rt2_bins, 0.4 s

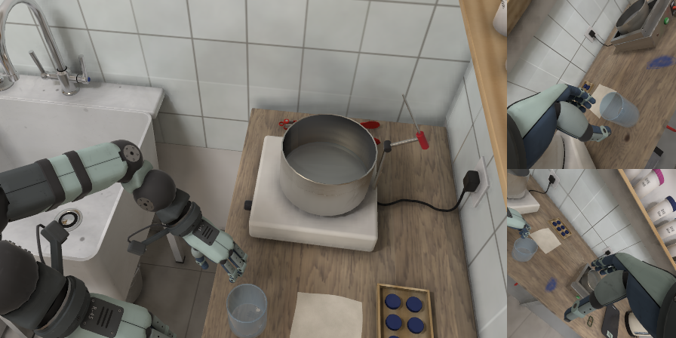R 469 62 369, 0 0 -100, 100 0 0, 81, tips 13 -10 103, 18 89 104, 3 90 105, -11 90 102. L 521 265 175, 10 -4 -99, -95 29 -11, 48, tips 13 -9 105, 18 -69 105, 3 -70 105, -10 -70 102. Camera 649 -110 958, -10 62 -78, 99 15 -1

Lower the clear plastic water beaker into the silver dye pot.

0 128 128 128 128 128 128 0 128 128 128 128 128 128 128 128 128 128 128 128 137 118 97 127 124 121 103 128 128 128 128 128 128 128 128 128 128 128 128
